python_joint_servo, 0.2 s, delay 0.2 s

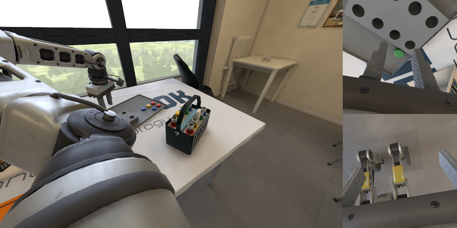R joints 107 49 -70 112 -65 115 -109, 351 -198 1047, 0 0 -100, 0 -100 0, 110. L joints 55 140 -78 103 -77 71 -79, 73 643 902, -7 15 -99, -71 -70 -6, 36. Torso joints 303. Base. Head 58 36. Camera 87 74 1192, 43 69 -59, 85 -53 0
right.servo_j([1.871, 0.855, -1.220, 1.950, -1.137, 2.012, -1.911])
right.gripper.move(0.110)
left.servo_j([0.958, 2.439, -1.362, 1.806, -1.337, 1.243, -1.385])
left.gripper.move(0.036)
torso.move(0.303)
base.move(0.000, 0.000, 0.000)
head.move(1.012, 0.627)

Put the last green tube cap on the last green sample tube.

left.servo_j([1.011, 2.397, -1.591, 1.654, -1.462, 1.087, -1.641])
head.move(1.010, 0.627)
